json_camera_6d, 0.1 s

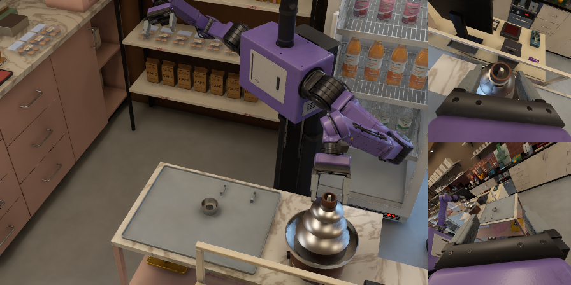R -207 -422 1941, 0 80 -59, -94 20 27, 94. L 316 156 1416, -13 97 -22, -99 -10 12, 74. Camera 1319, 0 -76 -65
{"right": {"position": [-0.207, -0.422, 1.941], "rotation": [-0.335, -0.560, -0.758, -0.942, 0.198, 0.270], "gripper": 0.094}, "left": {"position": [0.316, 0.156, 1.416], "rotation": [-0.098, -0.235, -0.967, -0.987, -0.103, 0.125], "gripper": 0.074}}

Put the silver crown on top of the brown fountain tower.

{"right": {"position": [-0.207, -0.423, 1.941], "rotation": [-0.335, -0.561, -0.757, -0.942, 0.196, 0.272], "gripper": 0.094}, "left": {"position": [0.314, 0.118, 1.450], "rotation": [-0.108, -0.235, -0.966, -0.984, -0.114, 0.138], "gripper": 0.074}}
